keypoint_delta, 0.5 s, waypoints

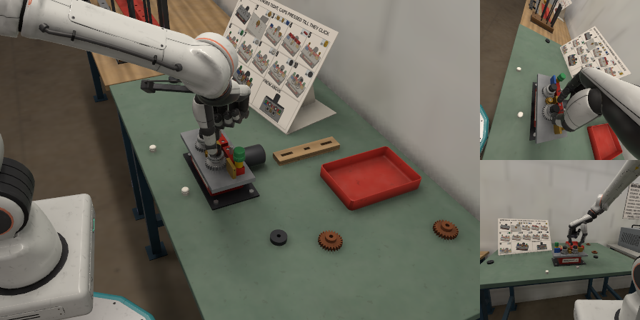R -58 615 817, 2 100 0, 9 0 100, 17, tips 21 39 177, 21 94 178, 9 62 105, -14 57 94, -30 56 85. Base. Camera 755, 0 64 77, 100 0 0

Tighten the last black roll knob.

R503508499517500509476500492t500501500i500500500m500500500r500500500l500500500 B500500500
